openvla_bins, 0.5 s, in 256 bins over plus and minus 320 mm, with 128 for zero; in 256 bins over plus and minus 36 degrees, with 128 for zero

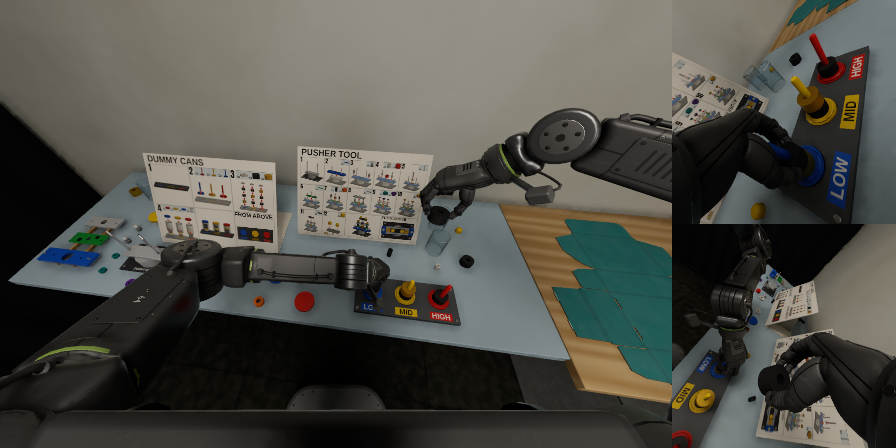R 209 -26 453, 0 64 77, -93 -29 24, 31, tips 13 16 105, 20 60 105, 6 59 105, -8 36 47, -18 35 43. L 110 167 626, 0 64 77, -74 52 -43, 31, tips 13 -16 104, 20 -59 105, 5 -59 105, -8 -36 47, -18 -35 43. Base. Head 0 50. Camera 652, 0 -64 -77

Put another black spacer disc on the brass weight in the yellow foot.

128 129 129 129 128 128 51 127 128 128 128 128 128 128 128 128 128 128 128 128 128 128 128 128 128 128 128 128 94 128 135 129 128 125 128 128 125 129 128 128 128 128 128 128 128 128 128 128 128
